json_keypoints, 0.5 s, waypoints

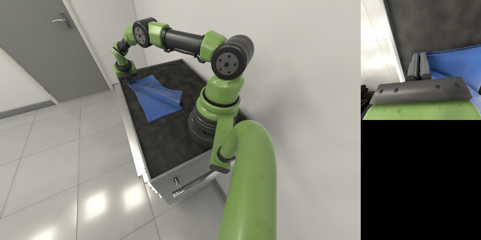R 468 -154 28, 23 -23 -94, -67 -74 2, 4. Camera 24 308 401, 20 -60 -78, -95 -31 0
{"arm": {"points": [440.0, -126.3, 141.7, 476.1, -145.5, 28.3, 460.1, -163.2, 28.7]}}

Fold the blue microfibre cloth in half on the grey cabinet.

{"arm": {"points": [444.2, -120.8, 143.4, 489.0, -130.1, 29.7, 455.6, -167.2, 30.6]}}
